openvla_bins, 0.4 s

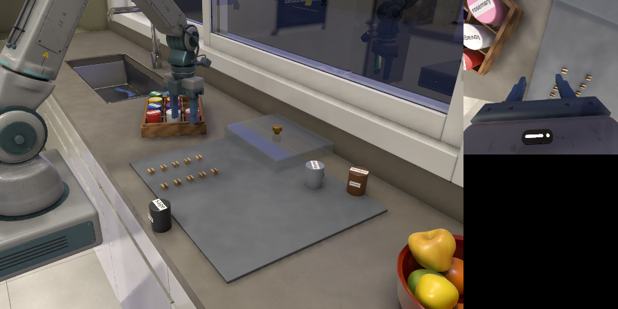R -137 -108 1178, -3 90 43, 80 28 -53, 61. Base. Camera 563, 0 -89 -46

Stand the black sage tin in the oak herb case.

124 163 62 123 136 136 151 128 128 128
